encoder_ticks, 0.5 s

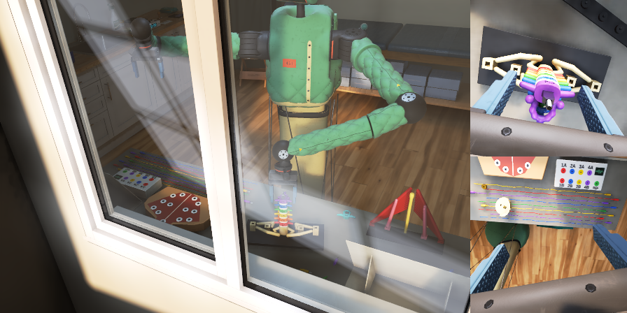R joints -65 79 93 122 101 -116 24, 444 -641 1391, 0 0 -100, 0 -100 0, 110. L joints 82 27 -104 103 64 -73 -95, 748 -9 982, 23 1 -97, 4 -100 0, 80. Torso joints 857. Base. Camera 2169 186 2097, -82 -22 -53, -22 97 -7
1308,2948,3108,3436,3199,733,2316,110,2981,2356,866,3224,2780,1218,965,80,857,0,0,2048

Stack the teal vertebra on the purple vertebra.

1308,2948,3109,3437,3199,732,2316,110,2992,2363,872,3243,2789,1205,969,84,857,0,0,2048
